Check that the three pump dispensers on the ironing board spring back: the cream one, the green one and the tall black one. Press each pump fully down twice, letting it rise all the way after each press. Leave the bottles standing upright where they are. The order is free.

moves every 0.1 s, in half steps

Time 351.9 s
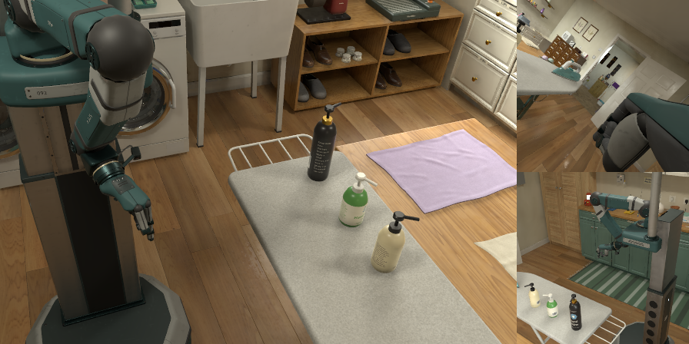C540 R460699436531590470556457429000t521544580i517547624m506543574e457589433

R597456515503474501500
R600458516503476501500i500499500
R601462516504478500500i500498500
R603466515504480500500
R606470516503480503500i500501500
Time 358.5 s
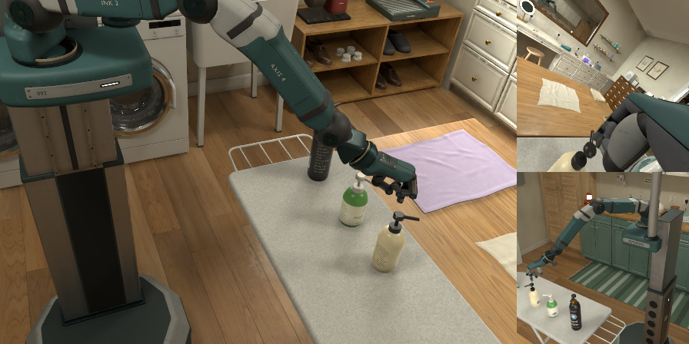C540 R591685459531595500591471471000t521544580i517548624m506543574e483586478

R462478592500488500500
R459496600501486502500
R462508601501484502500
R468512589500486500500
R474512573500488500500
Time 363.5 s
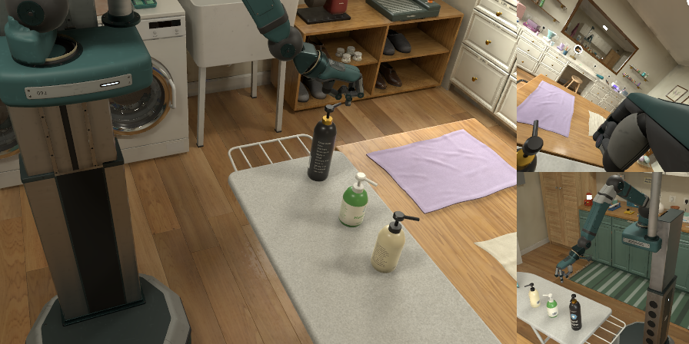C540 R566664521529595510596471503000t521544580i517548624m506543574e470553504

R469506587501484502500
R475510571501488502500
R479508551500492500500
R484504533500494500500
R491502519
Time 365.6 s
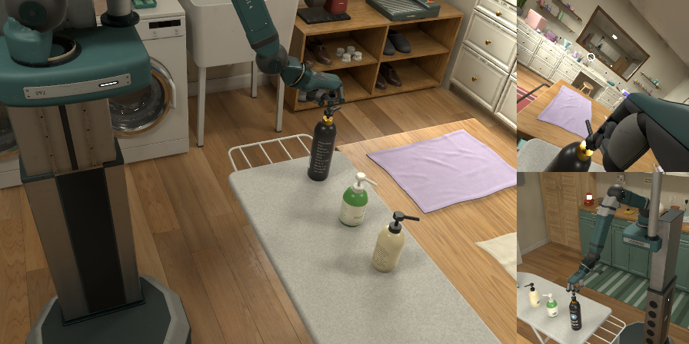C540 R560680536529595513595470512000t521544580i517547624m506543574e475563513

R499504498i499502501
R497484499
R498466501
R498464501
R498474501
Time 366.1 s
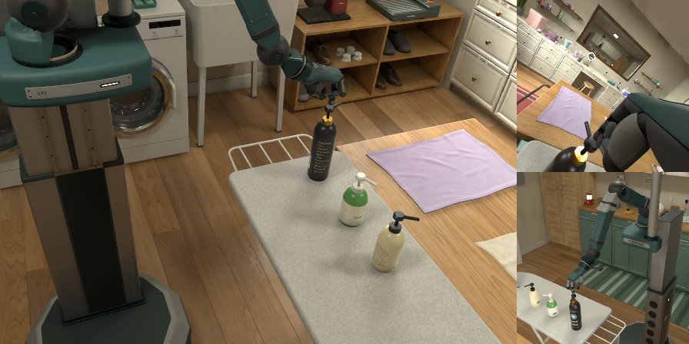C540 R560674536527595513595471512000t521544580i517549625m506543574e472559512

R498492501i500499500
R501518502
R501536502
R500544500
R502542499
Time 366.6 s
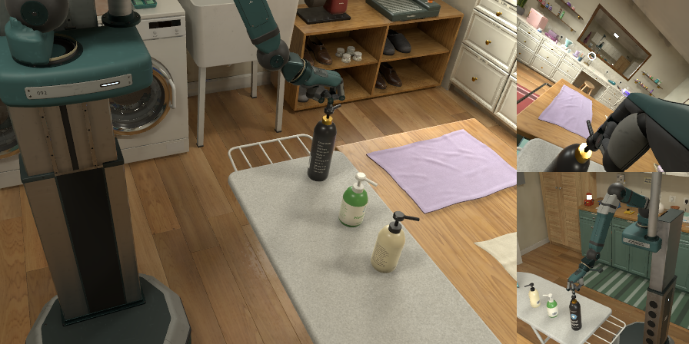C540 R560679536527595513595471512000t521544580i517547624m506543574e474562513

R499530498
R497524499
hold
hold
R499506498i500502501
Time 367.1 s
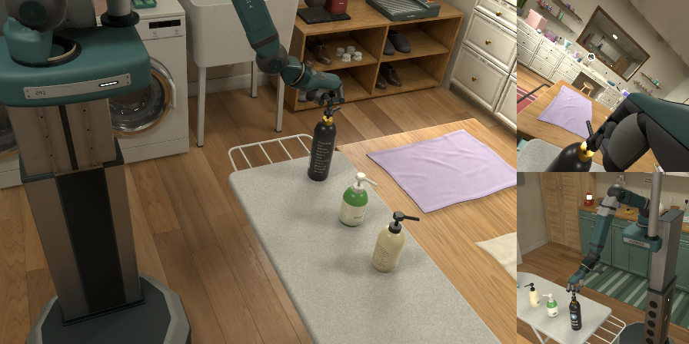C540 R560680536529595513595470512000t521544580i517547624m506543574e475563513

R499488498
R501472497
R497460497
R489446494
R477438493
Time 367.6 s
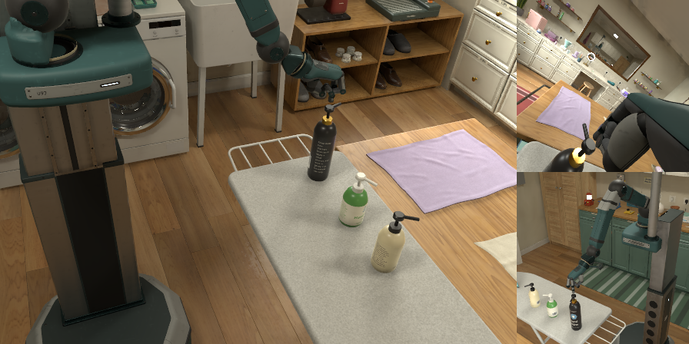C540 R559671536527595513595471512000t521544580i517549625m506543574e471556512

R460434490i500499500
R449438488
R449452488
R458468490
R478486495
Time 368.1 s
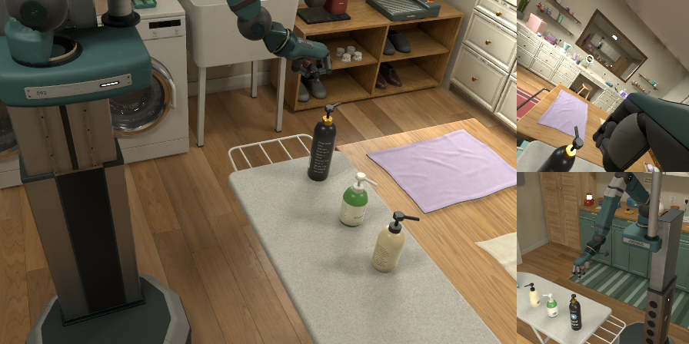C540 R548657533528595513595471512000t521544580i518547624m506543574e460542509

hold
hold
R500500500
hold
Rt499501508i499510503m500500504
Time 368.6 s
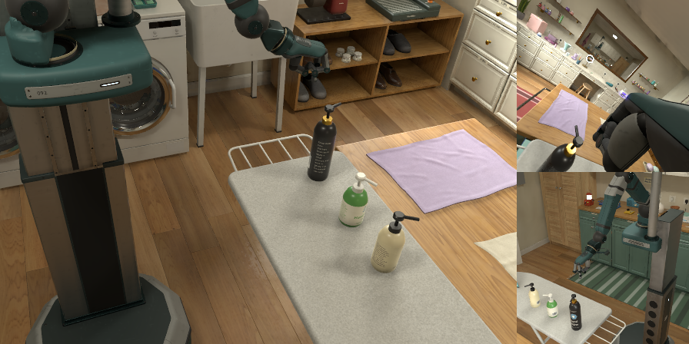C540 R547657533527595513595471512000t521544580i518547624m506543574e459541509

Rt498492529i498528505m499502521
Rt495468543i501545503m498522542
Rt495450535i502544499m498555545
Rt496451516i505535495m499554530
Rt499470502m500541511
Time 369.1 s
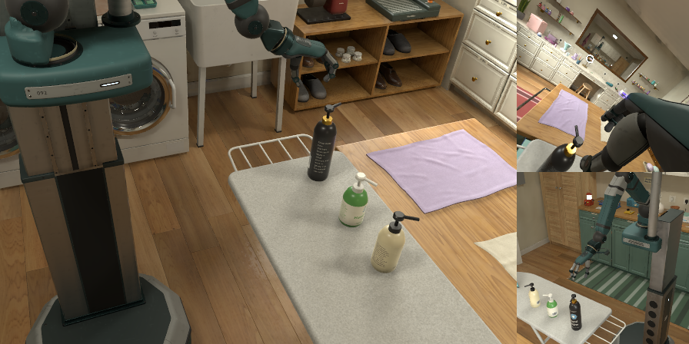C540 R547657533527595513595471512075t516502625i519597627m504586625e459541509

Rt500487498m500520500
Rt500495499i501503499
hold
hold
hold
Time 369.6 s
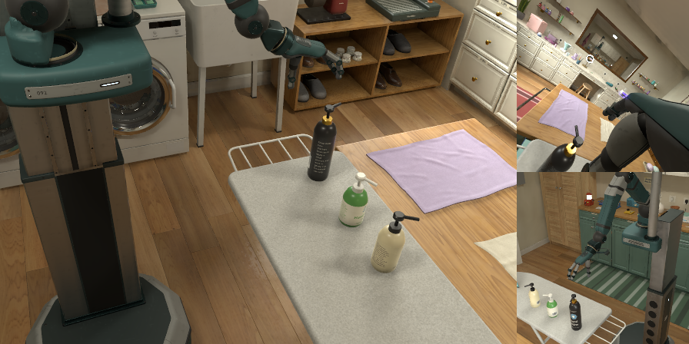C540 R547657533527595513595471512096t515488623i521605625m504606625e459541509

hold
hold
hold
hold
hold
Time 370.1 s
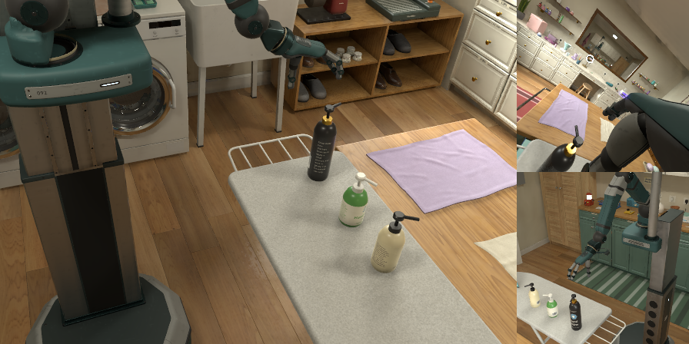C540 R547657533527595513595471512096t515488623i521605625m504606625e459541509

hold
hold
hold
hold
hold
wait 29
done
